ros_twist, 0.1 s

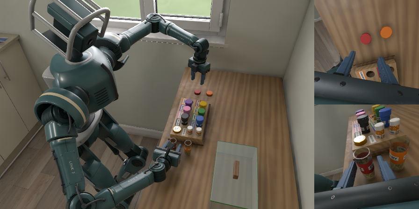R 408 -23 834, 8 94 -34, 100 -9 -1, 48. L 450 385 911, -2 0 -100, 87 -50 -2, 52. Base. Camera 578 -738 1752, -23 71 -67, 96 27 -5

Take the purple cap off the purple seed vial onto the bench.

right_twist: {linear: {x: -0.004, y: -0.008, z: 0.015}, angular: {x: 0.00, y: 0.00, z: 0.00}}
right_gripper: {position: 0.048}
left_twist: {linear: {x: -0.022, y: -0.224, z: 0.032}, angular: {x: 0.00, y: 0.00, z: 0.00}}
left_gripper: {position: 0.052}
cmd_vel: {linear: {x: 0.000, y: 0.000}, angular: {z: 0.00}}
